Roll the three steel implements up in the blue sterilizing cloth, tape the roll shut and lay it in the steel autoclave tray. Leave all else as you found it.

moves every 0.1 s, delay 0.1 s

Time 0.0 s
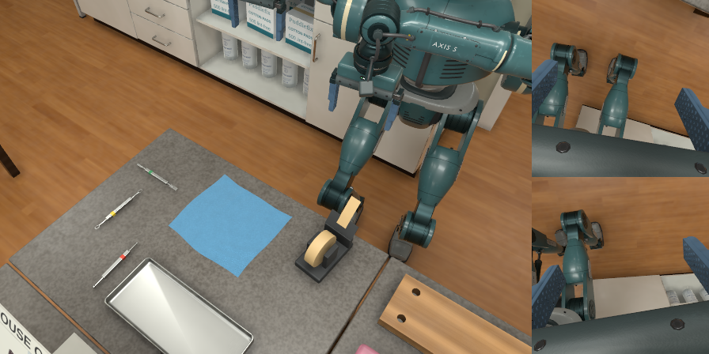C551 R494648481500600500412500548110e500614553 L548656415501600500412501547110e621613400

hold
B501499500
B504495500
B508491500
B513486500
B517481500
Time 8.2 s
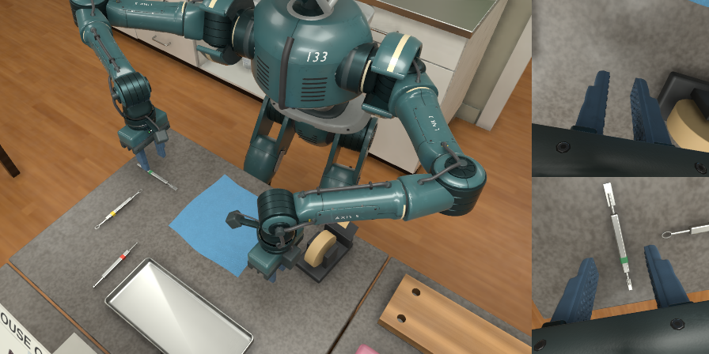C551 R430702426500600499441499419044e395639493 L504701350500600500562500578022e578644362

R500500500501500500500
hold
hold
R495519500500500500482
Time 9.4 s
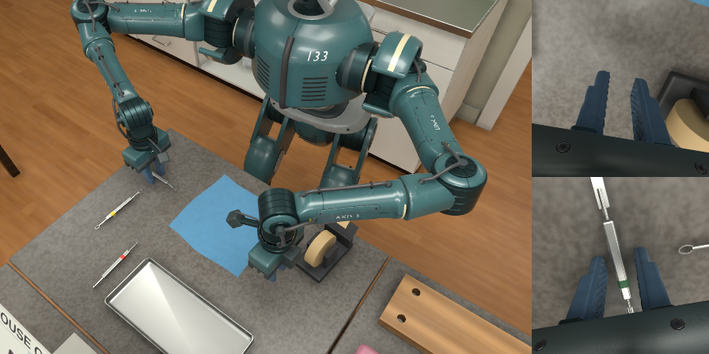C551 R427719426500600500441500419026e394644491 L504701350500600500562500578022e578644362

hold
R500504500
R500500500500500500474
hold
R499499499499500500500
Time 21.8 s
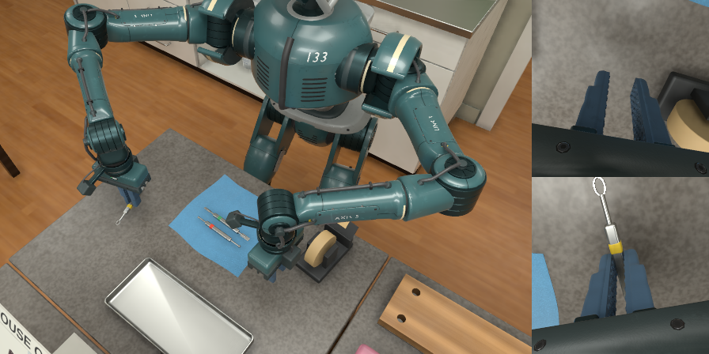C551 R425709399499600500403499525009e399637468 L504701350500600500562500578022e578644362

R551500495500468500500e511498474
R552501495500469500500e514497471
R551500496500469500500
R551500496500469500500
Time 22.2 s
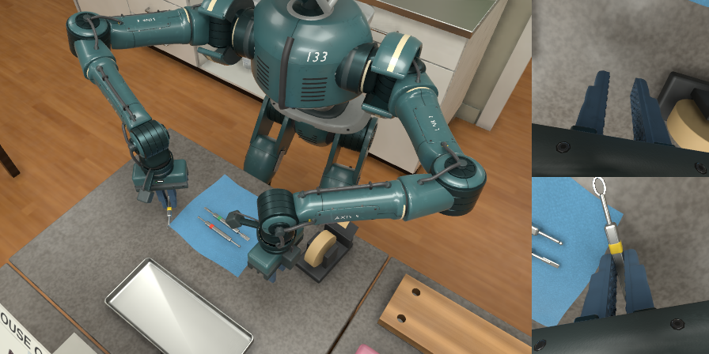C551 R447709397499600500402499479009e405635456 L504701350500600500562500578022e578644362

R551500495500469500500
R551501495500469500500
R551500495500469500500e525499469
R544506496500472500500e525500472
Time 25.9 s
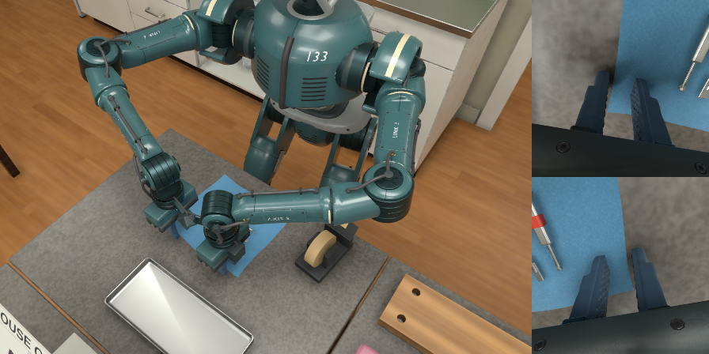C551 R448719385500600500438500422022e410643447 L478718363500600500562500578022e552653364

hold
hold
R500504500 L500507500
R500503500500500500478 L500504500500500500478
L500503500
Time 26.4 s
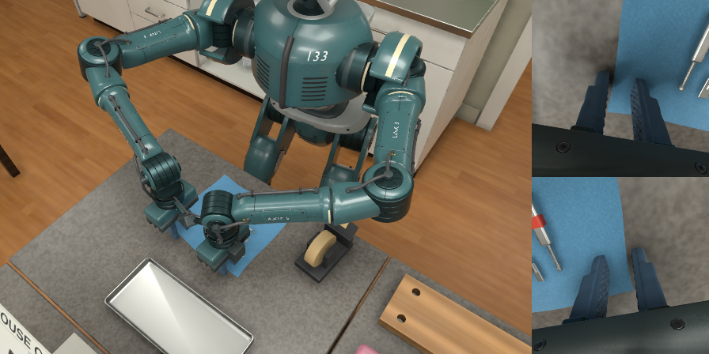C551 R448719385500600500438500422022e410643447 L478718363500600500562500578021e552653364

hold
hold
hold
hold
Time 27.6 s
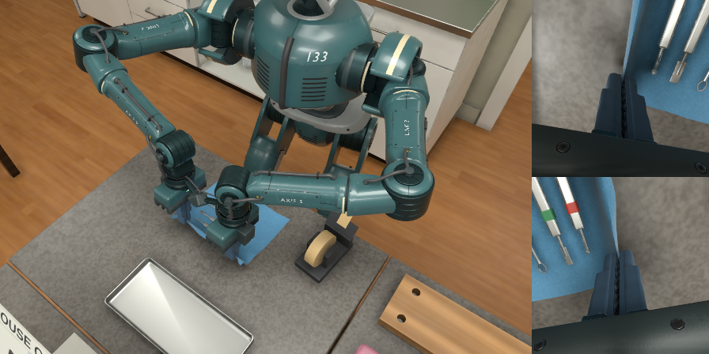C551 R452710391490599486439483423002e408636451 L482709368489599487561517577002e562647362

R515494520488500510500e504486500 L516493519487500510500
R515500520488501510500 L516500520487500510500
R516507521487501511500 L516507520487500510500
R515513522488500511500 L516513520487500510500
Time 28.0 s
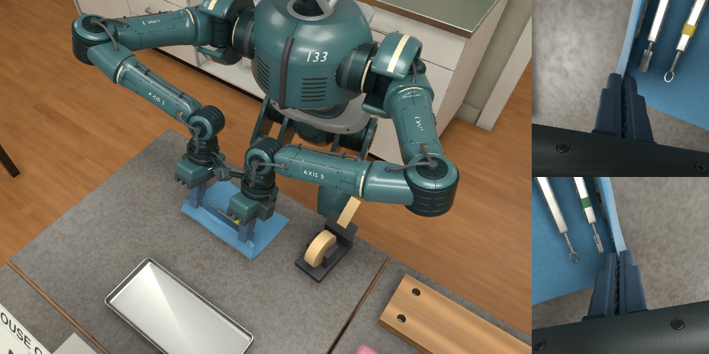C551 R458710399475591468443459429002e410632449 L488709376475591468557541571002e569645362

R516515521488500511500 L517514520487500510500
R515514520488500510500 L516512519488500509500
R509508513492500506500 L510507512493500506500
hold
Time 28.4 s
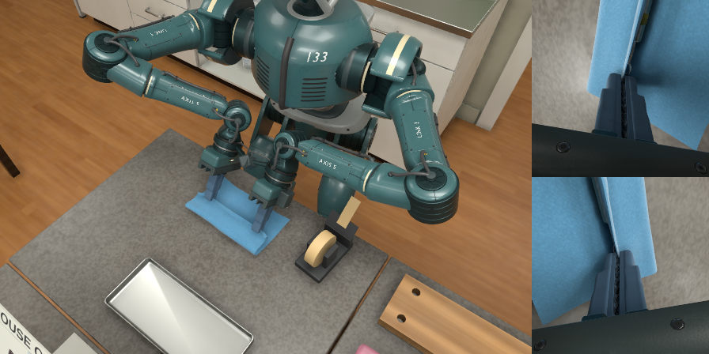C551 R465715406464581454450441436002e417636439 L495713384463581455551558564002e570651361

L500501499499499500500
hold
hold
hold
R499500500500501500512 L500500500500500500512
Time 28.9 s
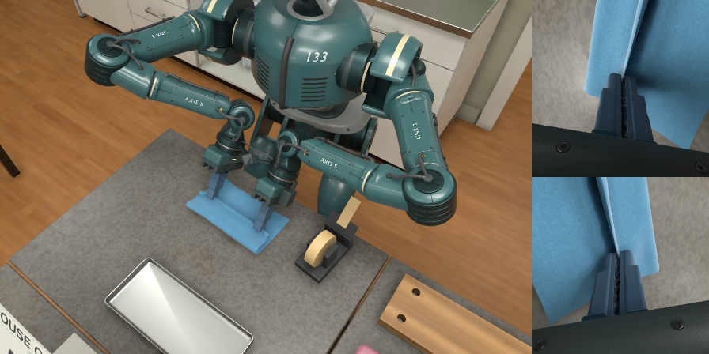C551 R465715407464581454450441436002e417636439 L494714384463581454550559564002e570651361

hold
hold
hold
R502501502502500499500 L501500501502500498500
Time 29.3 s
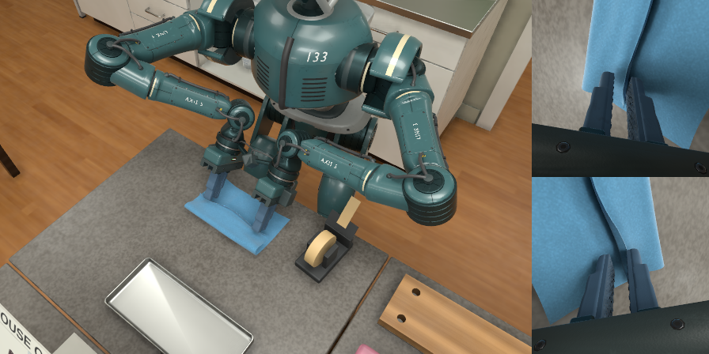C551 R464715407463581454450441437014e417637439 L495714384463581454550559564014e570651361

R505501506507500495500 L505501506507500494500
R508500510512500491508 L508501510511500491508
R509498511514500489500 L508498511513500489500
R509495511513500489500 L508495510514500489500
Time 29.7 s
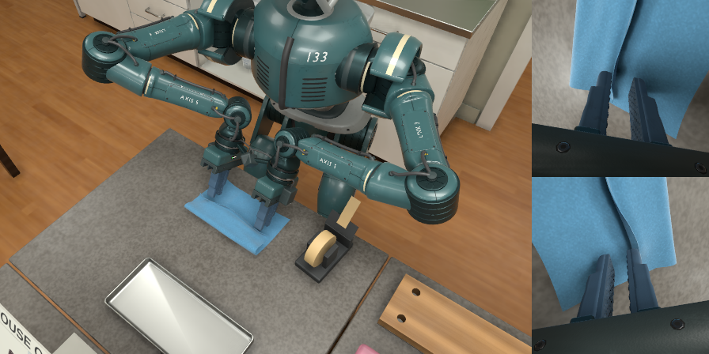C551 R467715410472590466444456429022e414636443 L497714387473590465556544571022e571649361

R508490509513500489500 L508490510514500489500
R508487510513500489500e492491514 L508487510513500490500
R510488513513500489500e494495511 L510488513513500490500
R514490518514500489500e495499508 L514490518514500489500
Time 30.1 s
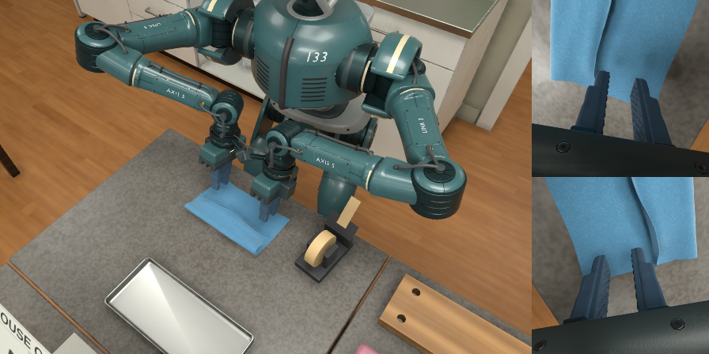C551 R471710415488598484439480423022e410634448 L501709392488598484561520577022e572645361

R518492522514499490500 L518492522514500489500
R517494521511499491500 L517494522511501491500
R510497513506500495500 L511497513506500495500
hold
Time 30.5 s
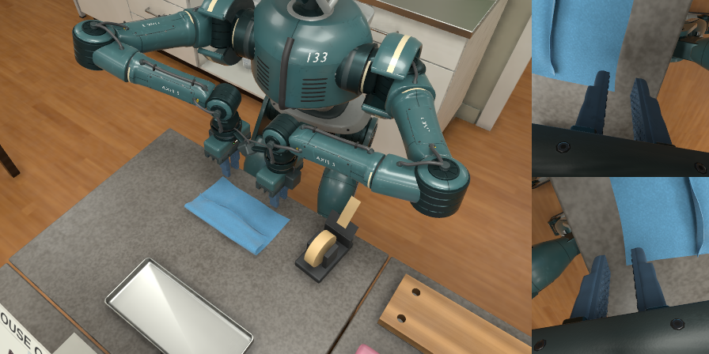C551 R477707423500600500438500422022e409635450 L507706400500600500562500578022e572645362

hold
hold
hold
R497510493 L496511495e500502499
R495520487 L493521490
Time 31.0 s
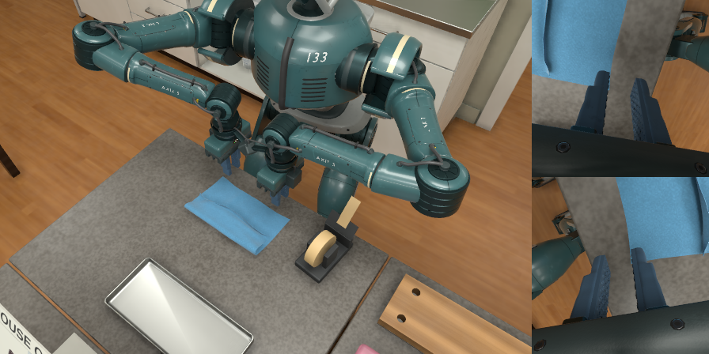C551 R477709422500600500438500422022e409636449 L507708399500600500562500579022e572645361

R495524489 L494524491
R497521494 L497521495
R499517498 L499517498
R500512499 L499512499
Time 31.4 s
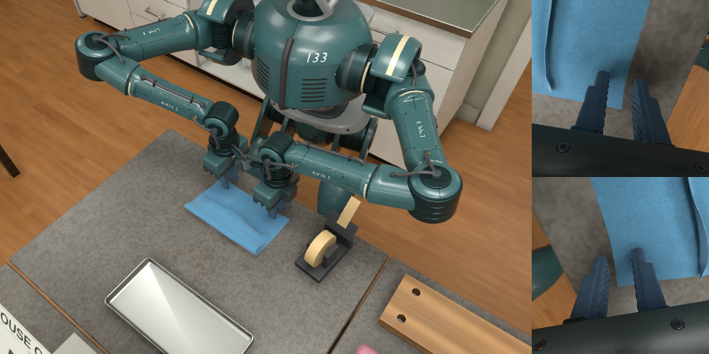C551 R475718419500600500438500422022e409641447 L505717397500600500562500579022e571650361

R500506500 L500506500
hold
hold
R500504500501500499478 L500503500501500500478
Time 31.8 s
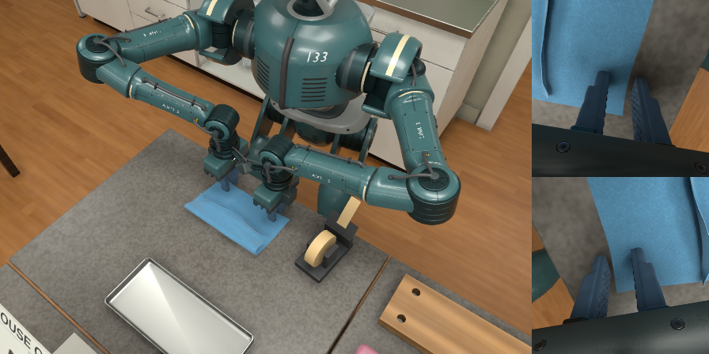C551 R475718418499600499438499422022e410641447 L505718396500600499562501579022e571650361

hold
hold
hold
hold
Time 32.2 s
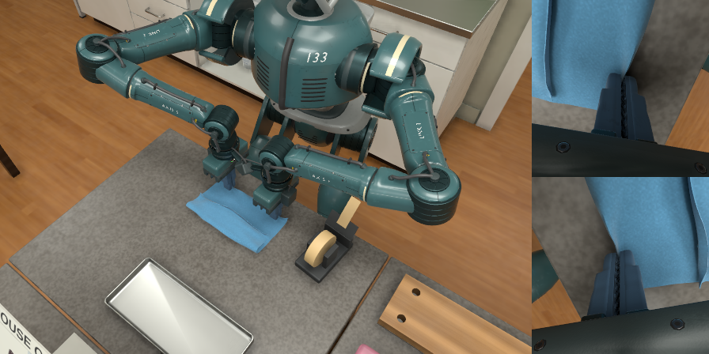C551 R475718418500600499438499422002e409642447 L505718396499600500562501579002e571651361

hold
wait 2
R496495499503500498500 L497493496503500497500
R491486495505500496500 L493484491505500495500
R489481491507500494500 L490480488507500494500
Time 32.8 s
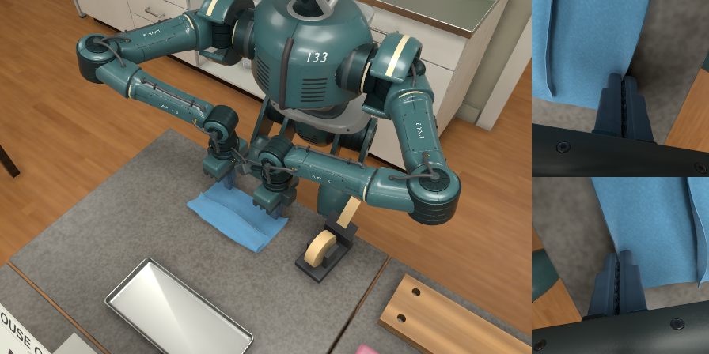C551 R474717418501600502438502422002e408641449 L504716395502600502562497579002e570649361

R489482490510500493500 L491483489509500492500
R489486488512500491500e497501504 L491487488512500490500
R490489488514500490500e499503500 L490490487513500489500
R490493488514500489500e501507497 L490493487514500489500
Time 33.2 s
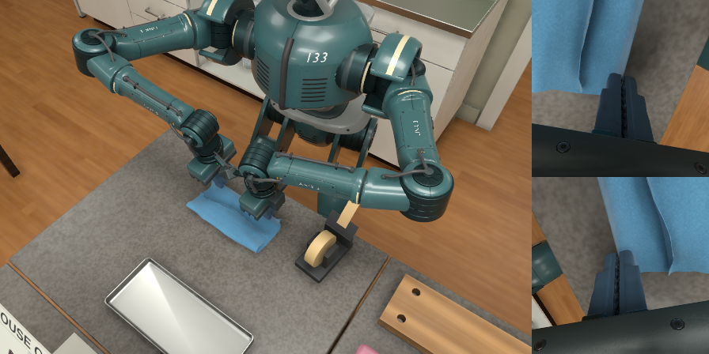C551 R470710413514598517439522424002e406641452 L500709390514598517560478577002e564648362

R490496487514500489500 L491497487514500489500
R489500487514500489500 L491501486514500489500
R489505487514500489500 L490505486513501489500
R490508487513500490500 L490508487513501489500
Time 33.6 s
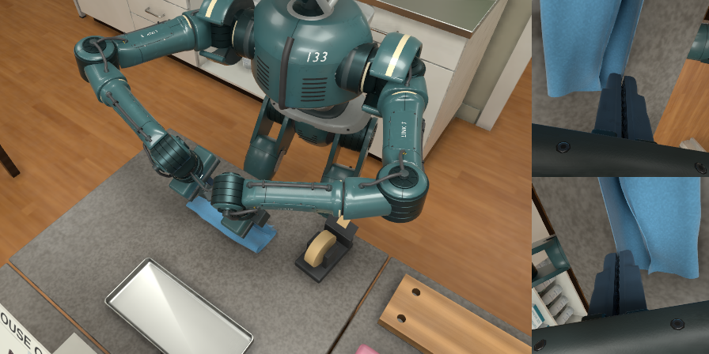C551 R465709408529588536445547431002e408647448 L495708385529588537555453569002e553653364

R489509486514499490500 L491510487513500489500
R489509486514499490500 L491510486513500489500e463509515
R489509487513500490500 L491509486512500489500e459507519
R493506492508500494500 L493505491507500493500e472505515
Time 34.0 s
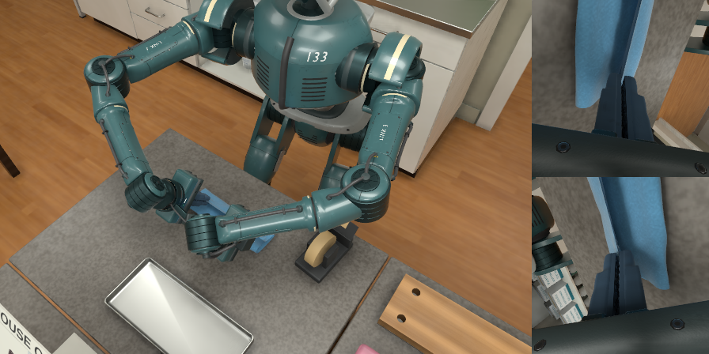C551 R461712402542574553454568442002e414655441 L491711379542573553546432557002e537657370

hold
L501500499500500500500
hold
hold
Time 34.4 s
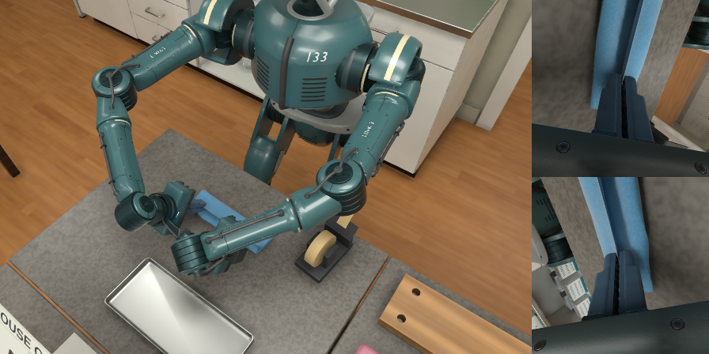C551 R460713401545569556457572445002e416657440 L490712378545569556543428554002e535658371

hold
R499500500500500500510 L500500500500500500510
hold
R500500500 L500500500
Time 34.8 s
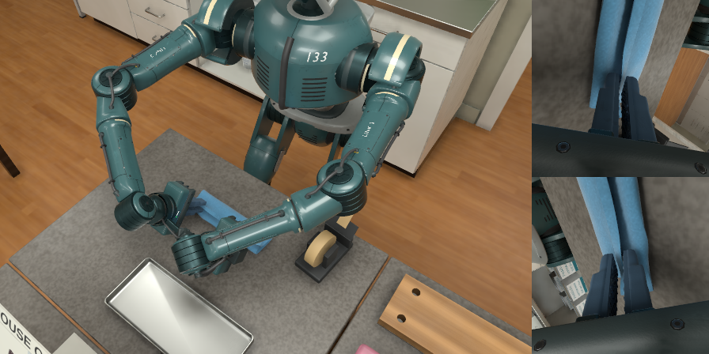C551 R459713401545569556457572445012e415657440 L490712378545569557543428554012e535658371

hold
R499500498497500502500 L498500497496500503500
R495500493492500506500 L494500492490500507500
R493499490488500510500 L491498489486500511500
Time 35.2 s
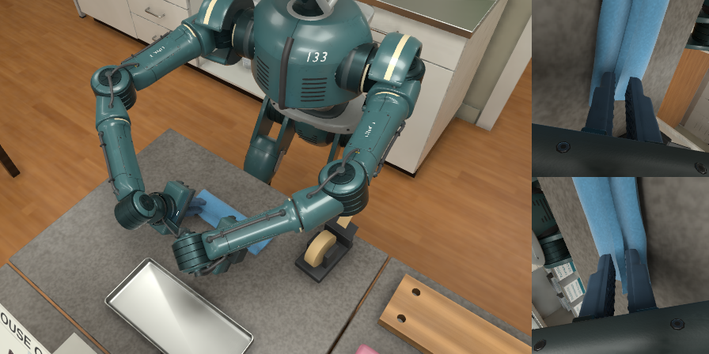C551 R459713399542574553454567442012e415655440 L489712376541575552546434559012e536656370

R492498490487500511500e493481507 L491494490485500512500
R493494492486500511500 L494488492485500512520
R495488494486500510500 L498482495485500512500e527474490
R496484504488501509500 L511475499487500511500e536470489
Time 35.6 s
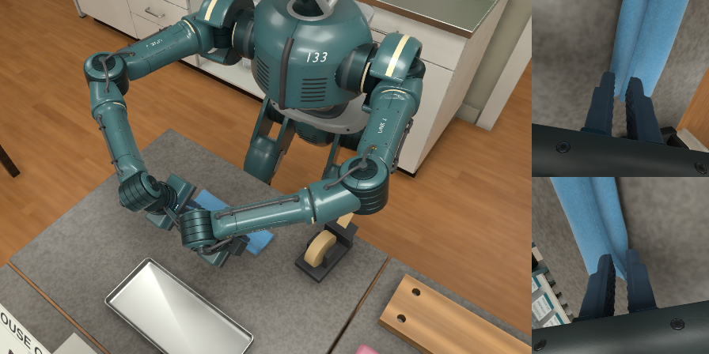C551 R456711396529589536445546430012e412647444 L486708373527591533556457571022e545648366

R496483518490501508500 L530469505490501509500
R496487521493500506500 L545469510492502507500
R498493512 L554474512493502506500
L558478512493502506500
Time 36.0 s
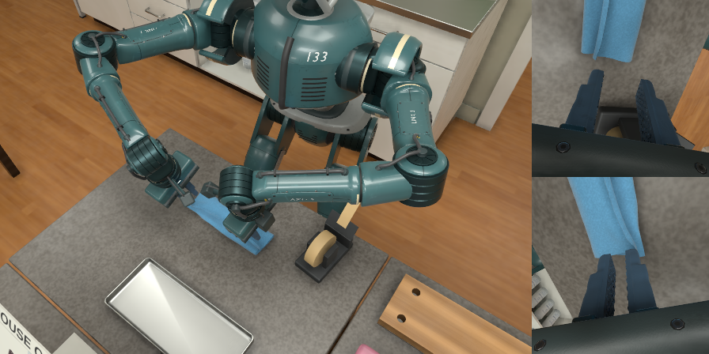C551 R454705402521594526441533426012e406641452 L503696376516597519562475574032e569637362

L560479512493502506500
L558479513493502506500e568491514
L559479513493502506500e568495521
L560479513493502505500e569499528
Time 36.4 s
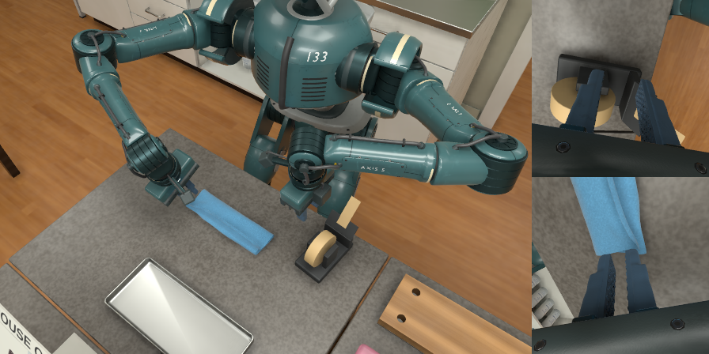C551 R454705402521594527441534426012e406641452 L527687381506600508566490575032e599634368

L560479512493502505500
L546484510495502504500
L524492505
L506498501500500499500
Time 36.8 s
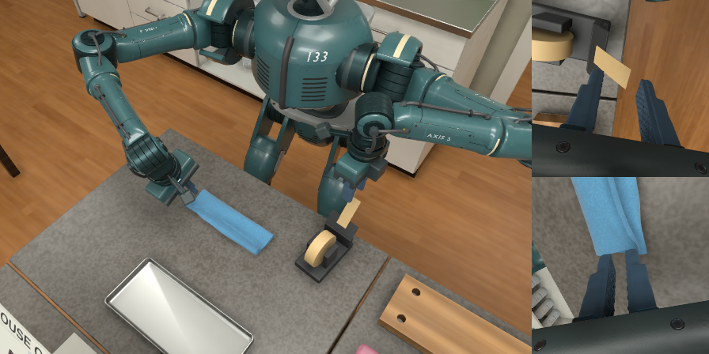C551 R455705402521594527441534426012e406642452 L546680385499600500568501573032e621637380

hold
hold
L500512498500501500494
L500524497
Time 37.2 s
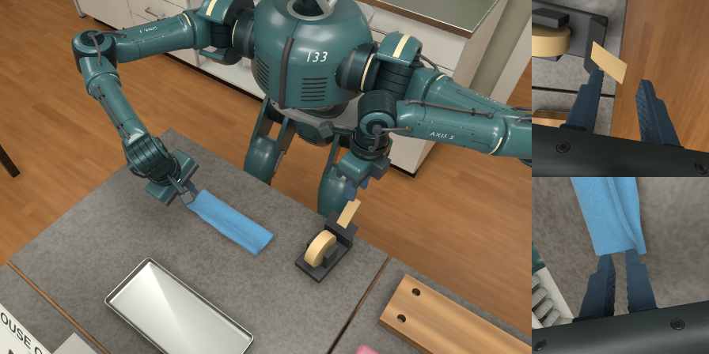C551 R454705402521594527441534426012e406642452 L546682385500600500568500573032e621638380

L500525498
L500518500
L500510500
L500504500
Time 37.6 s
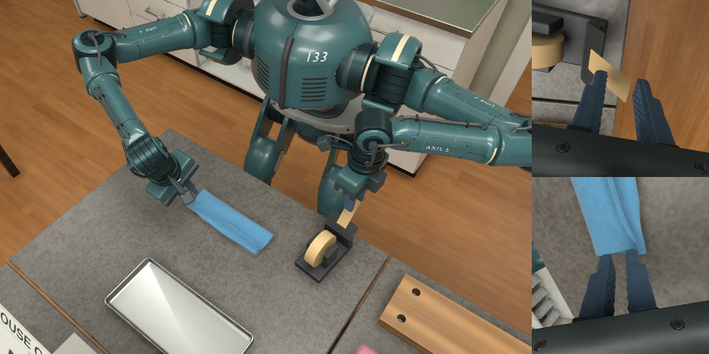C551 R454705402521594527441534426012e406642452 L546690385500600500568500573026e621641379

hold
L500500500500500500474
hold
hold
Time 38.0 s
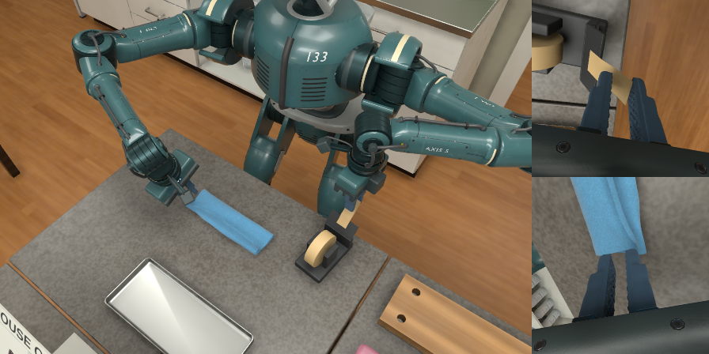C551 R454705402521594527441534426012e406642452 L546690385500600500568500573008e621641379

hold
hold
hold
L497494496
L493489493
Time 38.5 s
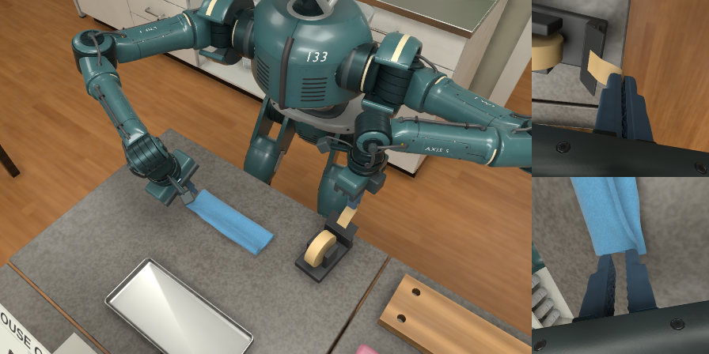C551 R454705402521594527441534426012e406642452 L546690384500600500568500573001e621640379

L492484492
L494479494
L495471495
L492469497499500500500
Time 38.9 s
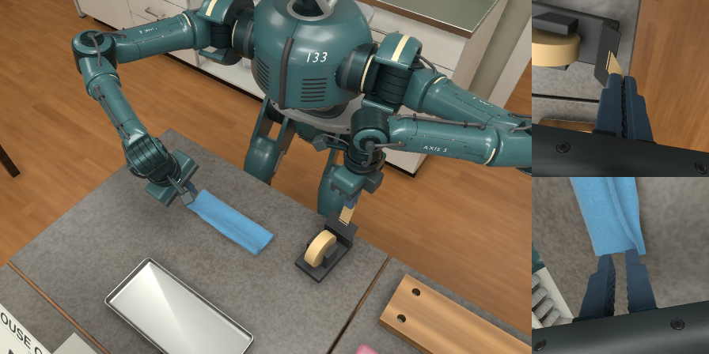C551 R454705402521594527441534426012e406642452 L543683381500600500568500573001e617637377

L474476501495500504500e480481491
L455487505490499509500e469478487
L442494508487498512500e458478484
L439498509486498512500e451481483
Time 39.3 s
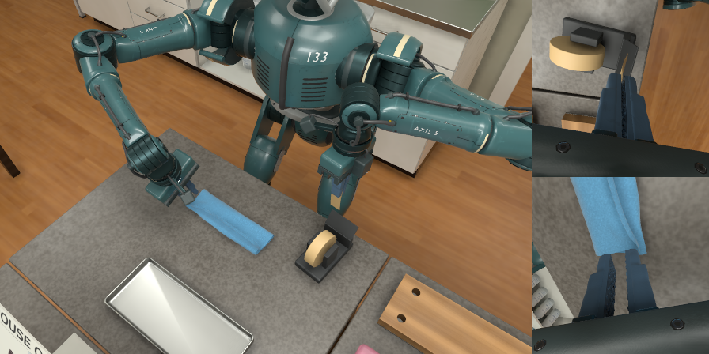C551 R454705402521594527441534426012e406642452 L530674382492599490567513573001e605629372

L436500509486498513500e444481486
L437502509486498513500
L441507509486498513500
L445515509487499513500
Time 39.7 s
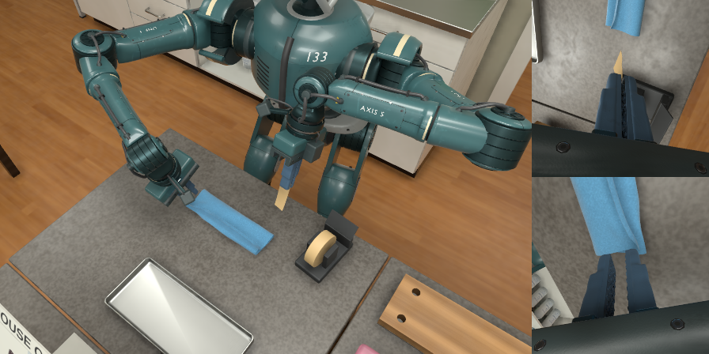C551 R454705402521594527441534426012e406642452 L503675386476592469560539570001e581622367

L451527507487499512500
L459538506487498512500
L462545506487498512500
L465544506488499512500e447524504
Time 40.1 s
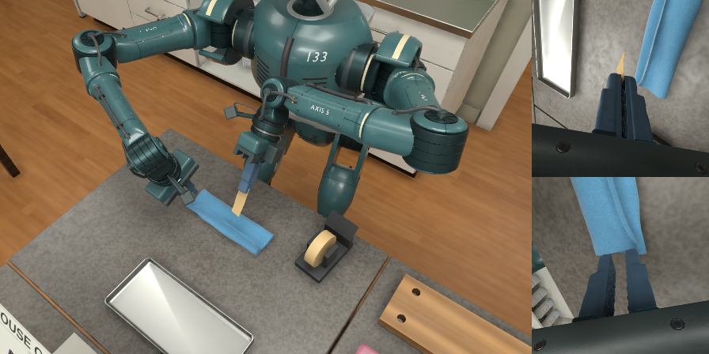C551 R454705402521594527441534426012e406642452 L484687389463579452550561561001e556627367

L478529504492500508500
hold
L500502500
hold
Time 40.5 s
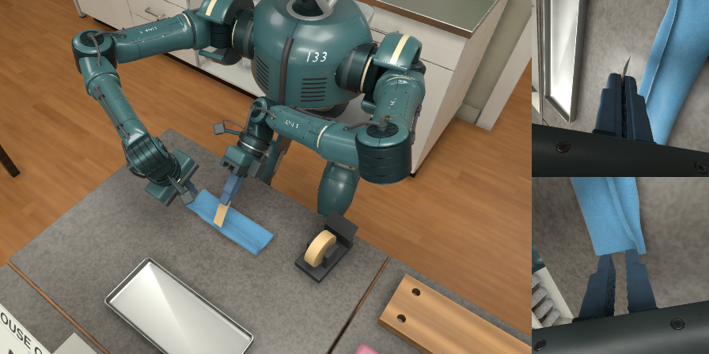C551 R454705402521594527441534426012e406642452 L476697390456571445544571555001e548631368

hold
hold
hold
hold
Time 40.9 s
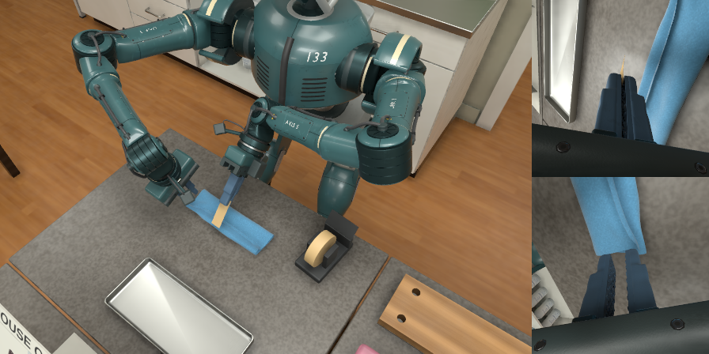C551 R454705402521594527441534426012e406642452 L476697390456571445544571555001e548631368

hold
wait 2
L500508500
L501516501
L502519502
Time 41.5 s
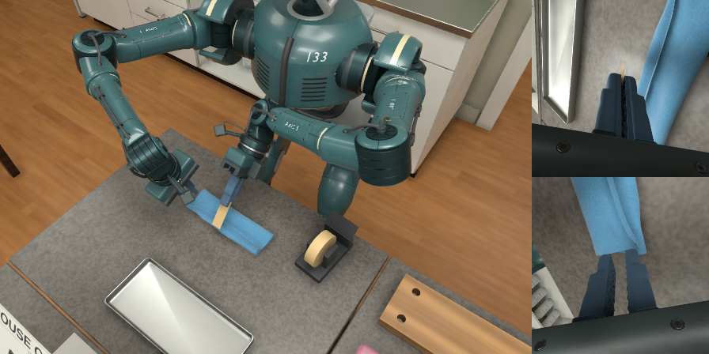C551 R454705402521594527441534426012e406642452 L476700390456571445544571555001e547633368

R502501498 L503517503
R514502488 L505515506
R526505476 L506515508
R533507470 L506514508
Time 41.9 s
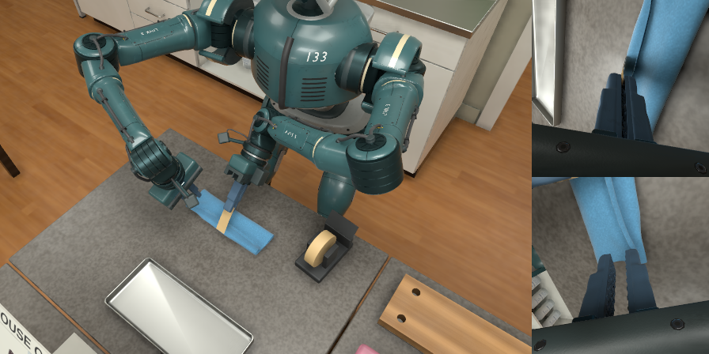C551 R460706397521594527442534426012e410643446 L478707392456571445544571555001e544638367

R533510471e528504468 L506513508
R527516479 L505512506
R520521488 L503512504
R511520496 L501508502
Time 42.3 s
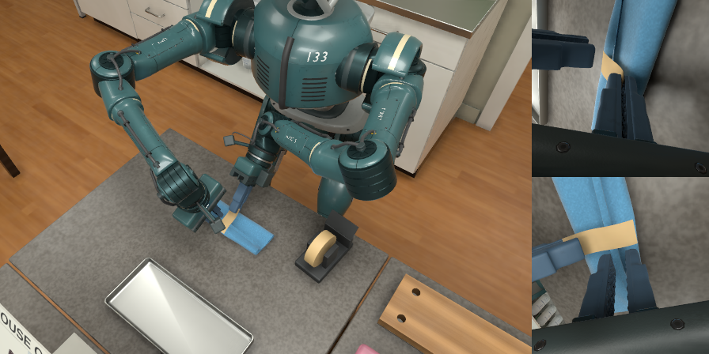C551 R471713388521594527442534426012e420646435 L480712395456571445544571555001e542642368

R505515500
R501508501
hold
hold
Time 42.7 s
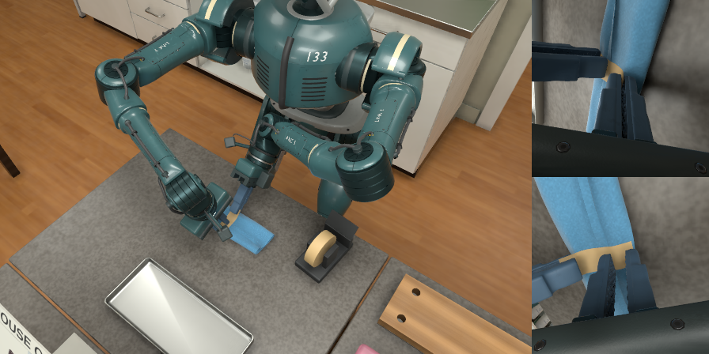C551 R473716388521594527442534426012e421648434 L480713395456571445544571555001e542642368

R500502501
L500500500500500500512
hold
hold
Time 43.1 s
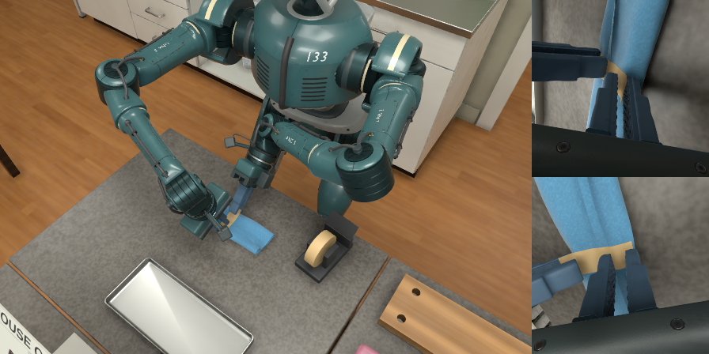C551 R473716388521594526442534426012e421648435 L480713395456571445544571555013e542642368

hold
L501499501
L504498505502500499500
L508497510503500497500
L510497512504500497500
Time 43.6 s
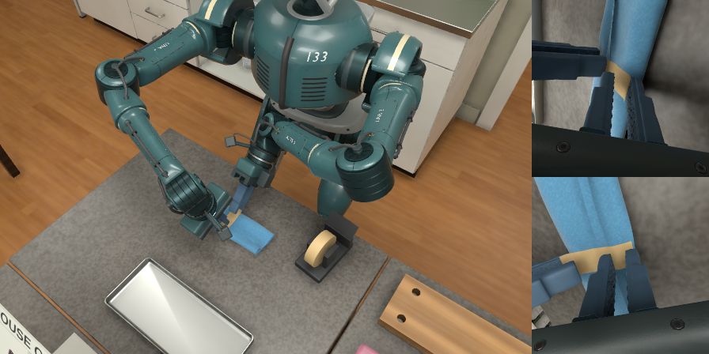C551 R473716388521594526442534426012e421648435 L482712396457572446545569557013e542642368

R499500501 L510496511505500496500e503494499
R498490500 L511492504507499494500e512488496
R495480502499500501540 L513489496510500491540
R486478515493500505540 L514489486514500489540
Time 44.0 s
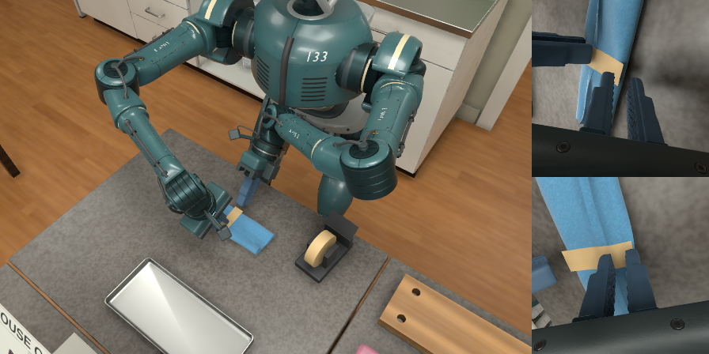C551 R472714388521594526441534426012e420646435 L486710399463580452550560562013e547638366

R475484531487500511540e469474536 L514490478517500487540
R466489543482500514540e464472549 L513493469520500484540
R467493544482500514540e468477552 L512497463521500483540
R479496528489500509540 L511498460522500482538
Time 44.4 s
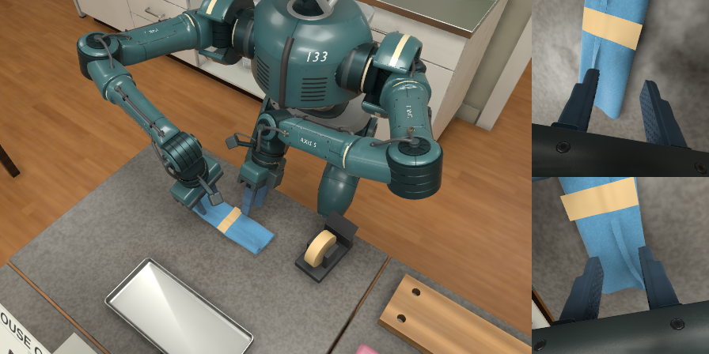C551 R461707401505600506438508422043e406635454 L492706389481595476559531575048e566635363

R492498511497500503534 L511498462521500483500
L508499476514500490500
hold
L500499501500501499500
